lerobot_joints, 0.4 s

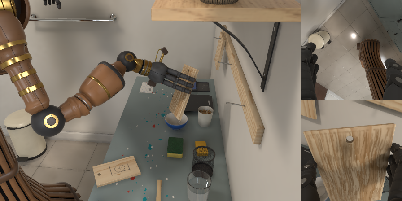R joints -1 28 113 -17 -61 122, 603 -474 298, 76 -50 -41, -42 -87 27, 126, tips 0 -77 144, 23 76 145, 0 76 145, -23 76 145. L joints -11 141 121 -48 57 -67, 435 369 487, 0 0 -100, 0 -100 0, 126, tips 0 76 145, 23 -74 147, 0 -74 147, -23 -74 147. Torso joints 911. Camera -31 -1119 777, 50 68 -53, 79 -61 -3
{"right_j1.pos": -0.8, "right_j2.pos": 28.4, "right_j3.pos": 112.9, "right_j4.pos": -16.5, "right_j5.pos": -61.4, "right_j6.pos": 121.7, "right_grip.pos": 100, "right_thumb_x.pos": 0.0, "right_thumb_y.pos": -76.7, "right_thumb_z.pos": 144.0, "right_index_x.pos": 23.0, "right_index_y.pos": 76.5, "right_index_z.pos": 144.9, "right_middle_x.pos": 0.0, "right_middle_y.pos": 76.4, "right_middle_z.pos": 145.3, "right_ring_x.pos": -23.0, "right_ring_y.pos": 76.4, "right_ring_z.pos": 145.3, "left_j1.pos": -10.7, "left_j2.pos": 140.7, "left_j3.pos": 120.8, "left_j4.pos": -48.1, "left_j5.pos": 56.7, "left_j6.pos": -67.1, "left_grip.pos": 100, "left_thumb_x.pos": 0.0, "left_thumb_y.pos": 75.8, "left_thumb_z.pos": 144.9, "left_index_x.pos": 23.0, "left_index_y.pos": -74.1, "left_index_z.pos": 146.5, "left_middle_x.pos": 0.0, "left_middle_y.pos": -74.1, "left_middle_z.pos": 146.5, "left_ring_x.pos": -23.0, "left_ring_y.pos": -74.1, "left_ring_z.pos": 146.5, "t1.pos": 911.0}

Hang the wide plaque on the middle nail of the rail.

{"right_j1.pos": 3.5, "right_j2.pos": 26.8, "right_j3.pos": 105.6, "right_j4.pos": -36.0, "right_j5.pos": -54.8, "right_j6.pos": 144.8, "right_grip.pos": 96, "right_thumb_x.pos": 0.0, "right_thumb_y.pos": -51.7, "right_thumb_z.pos": 151.0, "right_index_x.pos": 23.0, "right_index_y.pos": 65.5, "right_index_z.pos": 148.8, "right_middle_x.pos": 0.0, "right_middle_y.pos": 64.6, "right_middle_z.pos": 149.3, "right_ring_x.pos": -23.0, "right_ring_y.pos": 63.5, "right_ring_z.pos": 149.8, "left_j1.pos": -10.7, "left_j2.pos": 140.6, "left_j3.pos": 120.9, "left_j4.pos": -48.2, "left_j5.pos": 56.7, "left_j6.pos": -67.1, "left_grip.pos": 100, "left_thumb_x.pos": 0.0, "left_thumb_y.pos": 75.8, "left_thumb_z.pos": 144.9, "left_index_x.pos": 23.0, "left_index_y.pos": -74.1, "left_index_z.pos": 146.5, "left_middle_x.pos": 0.0, "left_middle_y.pos": -74.1, "left_middle_z.pos": 146.5, "left_ring_x.pos": -23.0, "left_ring_y.pos": -74.1, "left_ring_z.pos": 146.5, "t1.pos": 911.0}
